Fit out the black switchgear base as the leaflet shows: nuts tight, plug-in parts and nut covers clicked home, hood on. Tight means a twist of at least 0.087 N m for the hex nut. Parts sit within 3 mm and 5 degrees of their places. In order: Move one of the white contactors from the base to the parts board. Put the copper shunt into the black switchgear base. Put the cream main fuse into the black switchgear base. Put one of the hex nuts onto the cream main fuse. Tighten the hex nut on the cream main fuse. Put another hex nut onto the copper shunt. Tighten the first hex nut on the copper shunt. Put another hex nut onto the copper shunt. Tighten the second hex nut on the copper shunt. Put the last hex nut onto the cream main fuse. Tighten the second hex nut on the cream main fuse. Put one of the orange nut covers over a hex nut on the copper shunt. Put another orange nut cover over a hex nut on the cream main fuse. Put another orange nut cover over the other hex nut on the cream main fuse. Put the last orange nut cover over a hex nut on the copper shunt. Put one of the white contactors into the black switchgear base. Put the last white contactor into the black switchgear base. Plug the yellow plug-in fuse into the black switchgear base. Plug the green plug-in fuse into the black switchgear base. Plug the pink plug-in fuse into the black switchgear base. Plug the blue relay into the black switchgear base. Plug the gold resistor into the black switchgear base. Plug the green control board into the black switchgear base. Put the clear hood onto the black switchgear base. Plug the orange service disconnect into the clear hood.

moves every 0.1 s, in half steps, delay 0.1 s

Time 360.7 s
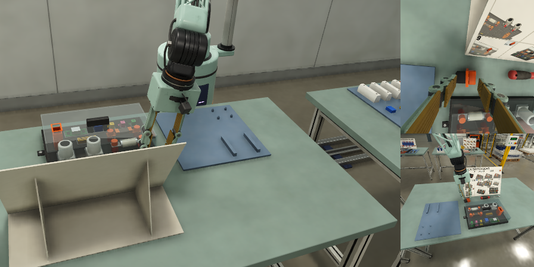C534 R483682495480598501407481468057e503526587

R484506494523542499500
R484504494522542497500
R484506494522540497500
R484506494523540494500
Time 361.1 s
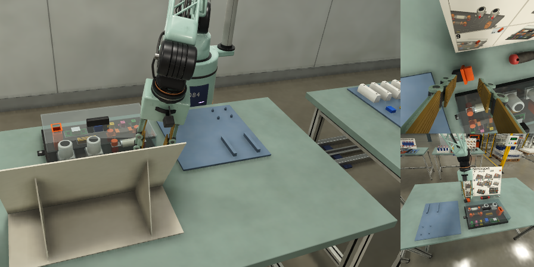C534 R480683493484597521401485494057e500537577

R484506494523540494500
R483508492522542493500
R485506493520542491500
R484506494521542488500
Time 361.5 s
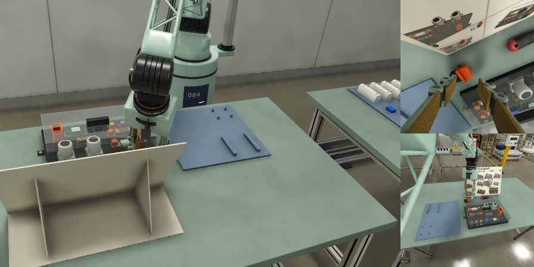C534 R477683492497593537403488521057e492550566

R487506495520540486500
R485508493519540485500
R484506494518542483500
R484506494516542482500
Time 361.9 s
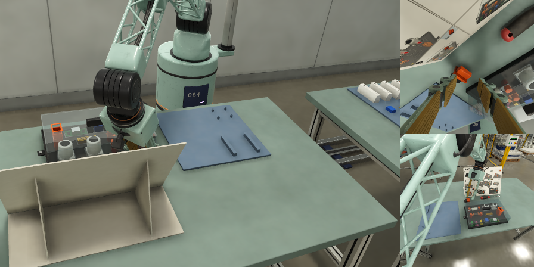C534 R474684490516587547412492546057e482564559

R484506494514542481500
R485504493514542481500
R485504493513542479500
R485506493511544478500
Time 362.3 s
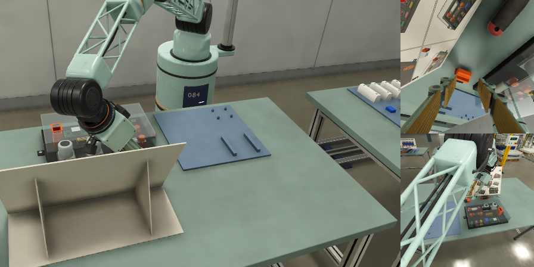C534 R471684489539579547428495569057e469574556

R487508495509542477500
R485512493509538477500
R488520493509532477500
R492528496508520480500
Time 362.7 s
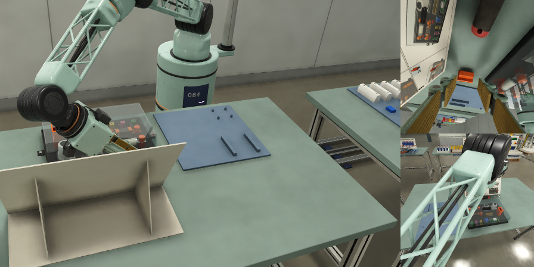C534 R468686488561570538448499585057e456580557

R497528499506510484500
R500522500503504491500
hold
hold
